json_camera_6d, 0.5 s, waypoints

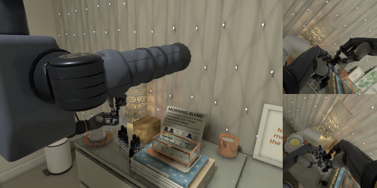R -126 88 868, 4 95 30, 37 -29 88, 5, tips 15 34 124, 16 64 125, 6 44 70, -10 40 61, -21 39 55. L -129 124 883, 99 2 -15, -15 35 -92, 19, tips 16 -28 125, 21 -62 126, 4 -61 124, -12 -59 121, -28 -58 109. Base. Camera 545, -1 -96 -28
{"right": {"position": [-0.126, 0.088, 0.868], "rotation": [-0.927, -0.080, 0.365, 0.372, -0.292, 0.881], "gripper": 0.005, "thumb": [0.015, 0.034, 0.124], "index": [0.016, 0.064, 0.125], "middle": [0.006, 0.044, 0.070], "ring": [-0.010, 0.040, 0.061], "little": [-0.021, 0.039, 0.055]}, "left": {"position": [-0.129, 0.124, 0.883], "rotation": [-0.034, -0.936, -0.350, -0.151, 0.351, -0.924], "gripper": 0.019, "thumb": [0.016, -0.028, 0.125], "index": [0.021, -0.062, 0.126], "middle": [0.004, -0.061, 0.124], "ring": [-0.012, -0.059, 0.121], "little": [-0.028, -0.058, 0.109]}, "base": [0.000, 0.000, 0.000]}

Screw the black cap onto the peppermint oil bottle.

{"right": {"position": [-0.126, 0.088, 0.868], "rotation": [-0.928, -0.080, 0.365, 0.372, -0.292, 0.881], "gripper": 0.000, "thumb": [0.017, 0.050, 0.119], "index": [0.018, 0.048, 0.120], "middle": [0.006, 0.044, 0.065], "ring": [-0.010, 0.041, 0.057], "little": [-0.021, 0.039, 0.052]}, "left": {"position": [-0.129, 0.124, 0.883], "rotation": [-0.036, -0.936, -0.350, -0.149, 0.351, -0.924], "gripper": 0.028, "thumb": [0.016, -0.023, 0.125], "index": [0.021, -0.068, 0.126], "middle": [0.004, -0.066, 0.124], "ring": [-0.013, -0.064, 0.121], "little": [-0.028, -0.063, 0.109]}, "base": [0.000, 0.000, 0.000]}
